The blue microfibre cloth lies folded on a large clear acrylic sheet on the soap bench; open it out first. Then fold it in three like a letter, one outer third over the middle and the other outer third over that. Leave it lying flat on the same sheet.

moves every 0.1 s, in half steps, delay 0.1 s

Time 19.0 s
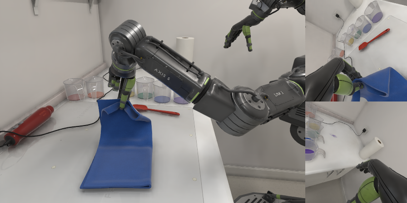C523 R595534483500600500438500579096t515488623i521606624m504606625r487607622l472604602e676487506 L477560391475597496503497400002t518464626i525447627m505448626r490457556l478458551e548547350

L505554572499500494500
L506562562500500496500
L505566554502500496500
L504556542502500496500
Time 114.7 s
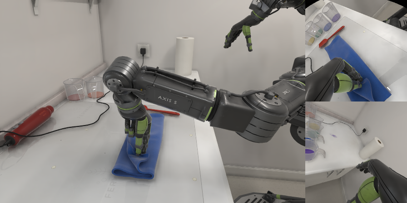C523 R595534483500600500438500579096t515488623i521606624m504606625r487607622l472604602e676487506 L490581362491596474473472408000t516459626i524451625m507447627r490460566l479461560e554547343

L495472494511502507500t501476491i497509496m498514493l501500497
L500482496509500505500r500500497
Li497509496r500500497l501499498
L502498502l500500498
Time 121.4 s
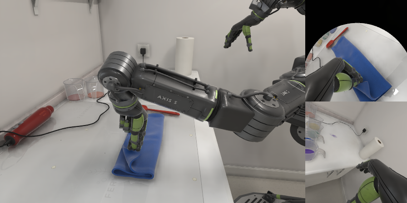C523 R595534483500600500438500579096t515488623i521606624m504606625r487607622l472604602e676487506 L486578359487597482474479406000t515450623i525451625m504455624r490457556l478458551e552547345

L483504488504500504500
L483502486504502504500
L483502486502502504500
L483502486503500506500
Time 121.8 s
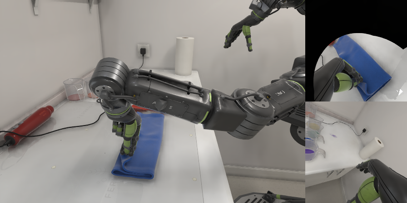C523 R595534483500600500438500579096t515488623i521606624m504606625r487607622l472604602e676487506 L482579356484598486473482405000t515450623i525451625m504455624r490457556l478458551e548548350

L483500486503500506500
L482498482503498506500
L487498487504500504500
L496498496502502500500
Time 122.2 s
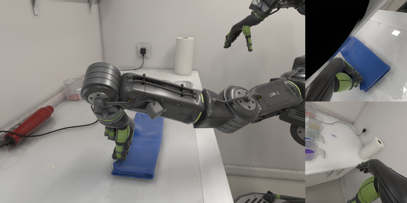C523 R595534483500600500438500579096t515488623i521606624m504606625r487607622l472604602e676487506 L478580352481597488475483405000t515450623i525451625m504455624r490457556l478458551e545548355

hold
hold
L504498502
Lt500507501i498499500m502495501r500502503l501501503
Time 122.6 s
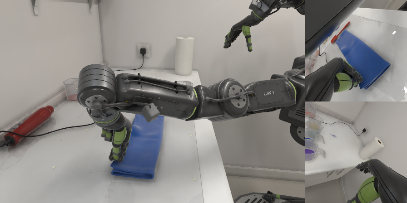C523 R595534483500600500438500579096t515488623i521606624m504606625r487607622l472604602e676487506 L476580352481598489474485405000t515450623i525451625m504455624r490457556l478458551e542546360

Lt499507501i499498501r500502506l501502505
Lr500502507l501502506
Lt498504500i500502499r500501505
Lt498504500i500502499m500497501r500501503
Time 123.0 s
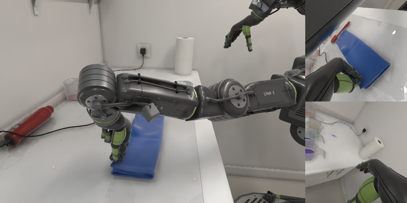C523 R595534483500600500438500579096t515488623i521606624m504606625r487607622l472604602e676487506 L476580352481598489474484405000t516452623i525448626m506453624r490459562l479461557e542546360

Lt499503500l500500501
Lt499502500i499502500r499500500l500500499
L505492506t499502500m499497502r500499498
L508472515500496500500l500499498
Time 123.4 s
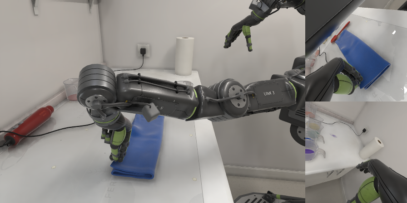C523 R595534483500600500438501579096t515488623i521606624m504606625r487607622l472604602e676487506 L476580352481598489474484405000t516452622i526448626m505454623r490460564l479461557e542546360

L511456531500490498500i500501500r500499498e510502483
L515462555501482494500t500502500m500496502e521510468
L520476576503476492500r500500499l500500499
L522486586505474489500m499496502r500500499
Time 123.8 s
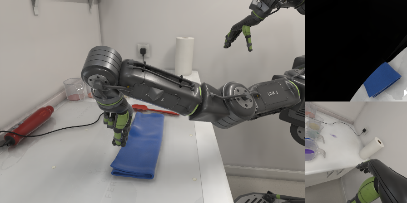C523 R595534483500600500438500579096t515488623i521606624m504606625r487607622l472604602e676487506 L478573360485598488482485403000t516453622i526449626m505454624r490459562l478460556e544547356

L523492588507472489500t499502500
L521496588507472489500
L521502586507474491500
L518514581507476493500e511506485
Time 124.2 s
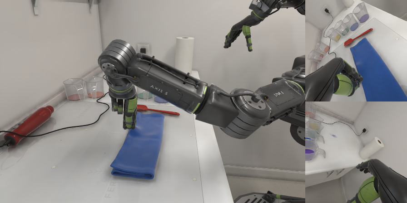C523 R595534483500600500438501579096t515488623i521606624m504606625r487607622l472604602e676487506 L484572381496599490503490401000t515453621i526449626m504454624r490459561l478460555e549548348

L515526567505478493500t499502500m500496502e509506485
L510530543504486496500i500499500e507506487
L506524522504492498500
L503512510m499496502
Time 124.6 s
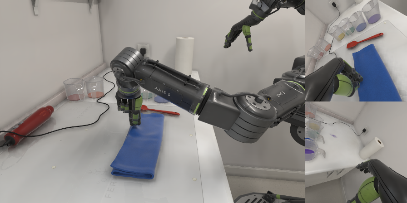C523 R595534483500600500438500579096t515488623i521606624m504606625r487607622l472604602e676487506 L486578391501600492514492401000t515454621i525450626m504453624r490459561l478460555e551549346

Lt499499501i500501500m500500502
Lt500490498i499505498m500503499
Lt501484496i497508497m500506497r500499498l501499498
L502498500m500506496r500499497
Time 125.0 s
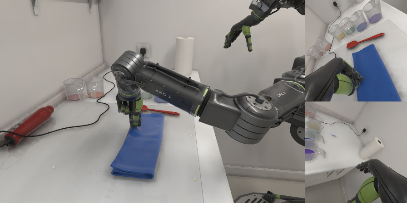C523 R595534483500600500438500579096t515488623i521606624m504606625r487607622l472604602e676487506 L486578392501600493514493401000t515451622i526451625m503454624r490459560l478460555e551549346

L502502500t501486495i496508497m501506497l501499498
L502506500t502488496r500499497l500499498
L502508500i496508497
L502508502
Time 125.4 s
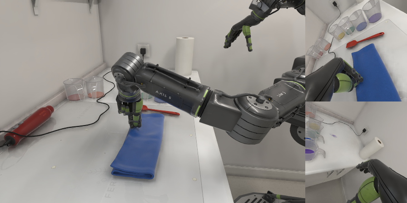C523 R595534483500600500438501579096t515488623i521606624m504606625r487607622l472604602e676487506 L486580392501600493514493401000t515448622i526451625m503455624r490457557l478458552e552549345

L502506502t502488495i495509496m502506497l500500499
L502506500
L502506500
L502508502
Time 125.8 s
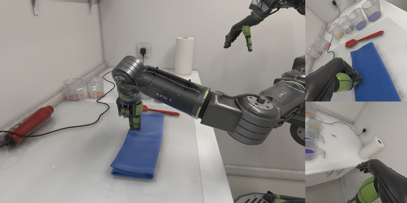C523 R595534483500600500438501579096t515488623i521606624m504606625r487607622l472604602e676487506 L486582392501600493514493401000t515447622i524450625m504455625r490457556l478458551e552549345

L500508502i497510496
L502506502
L502506502
L502508502
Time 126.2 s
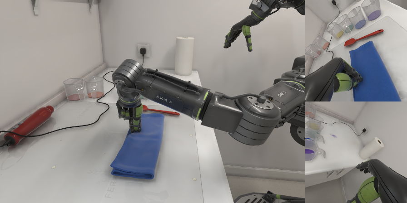C523 R595534483500600500438501579096t515488623i521606624m504606625r487607622l472604602e676487506 L486584392501600493514493401000t515447622i525451625m504455625r490457556l478458551e552549345

L502508500
L502506500
L502498502
hold
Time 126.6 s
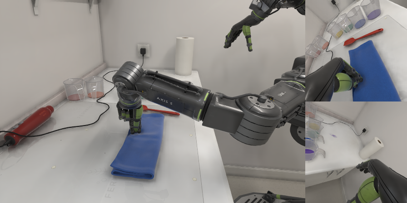C523 R595534483500600500438500579096t515488623i521606624m504606625r487607622l472604602e676487506 L486585392501600493514493401000t515447622i525451625m504456624r490457556l478458551e553549344

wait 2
L502498500
hold
L502496500
L502480500t501500500i498501500m502497500r500500501l500501501
L504456500t501518503i500483502m502478503r500501504l501502505
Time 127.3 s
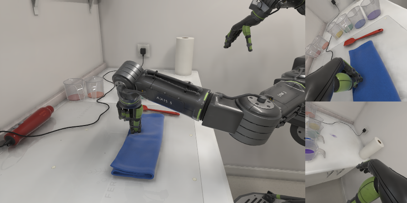C523 R595534483500600500438501579096t515488623i521606624m504606625r487607622l472604602e676487506 L486584392501600493514493401000t515447622i525451625m504456624r490457556l478458551e552549345

L518434496500496502500t500542503i501468501m500464502r500502509
L533422489502490502500t500540504i499469500m501461503l501502507
L552426477502486502500t499530501i499480498m501476500l500501504
L565438468504482500500t499514499i498491499m501490499l500500503
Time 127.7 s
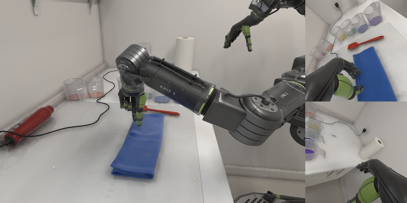C523 R595534483500600500438501579096t515488623i521606624m504606625r487607622l472604602e676487506 L491570390500600494519494402048t516482626i525420627m506419627r490459565l479461558e556549341

L573448463504478500500i499497499r500500501
L575452463504476502500
L575454465504476502500e560510456
L573454465506478501500e555510464
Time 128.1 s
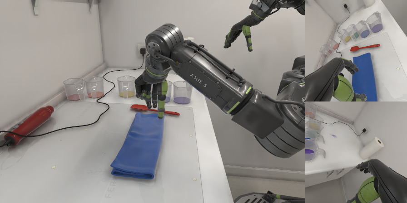C523 R595534483500600500438501579096t515488623i521606624m504606625r487607622l472604602e676487506 L504561383500600496533497406062t515491625i524415626m506414626r490459566l479461559e566549333

L561462470504482500500e546510473
L546472479502486500500
L525484491502492500500
hold
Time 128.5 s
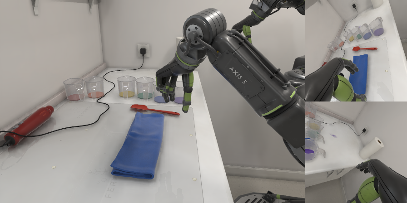C523 R595534483500600500438500579096t515488623i521606624m504606625r487607622l472604602e676487506 L518552376499600500547500411062t515492625i524415625m506414626r490459566l479461559e577551326

L500498502500500498500
hold
hold
hold
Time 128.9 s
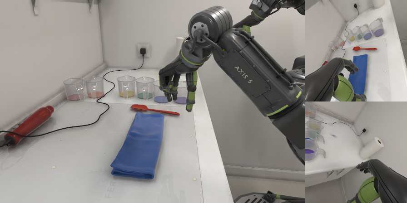C523 R595534483500600500438500579096t515488623i521606624m504606625r487607622l472604602e676487506 L518552376500600500547500412062t515492625i524415625m506414626r490459566l479461559e577551326

hold
hold
hold
hold
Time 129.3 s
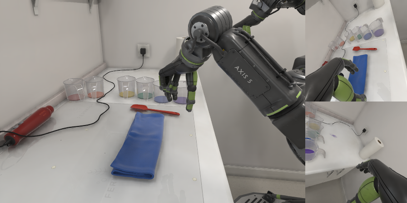C523 R595534483500600500438500579096t515488623i521606624m504606625r487607622l472604602e676487506 L519552376500600500547500412062t515492625i524415625m506414626r490459566l479461559e577551326

hold
hold
hold
hold
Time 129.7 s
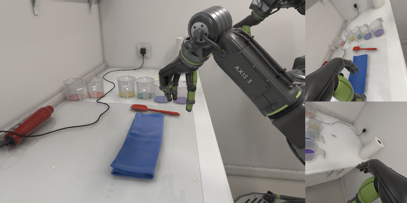C523 R595534483500600500438500579096t515488623i521606624m504606625r487607622l472604602e676487506 L518552376500600500547500412062t515492625i524415625m506414626r490459566l479461559e577551326

done
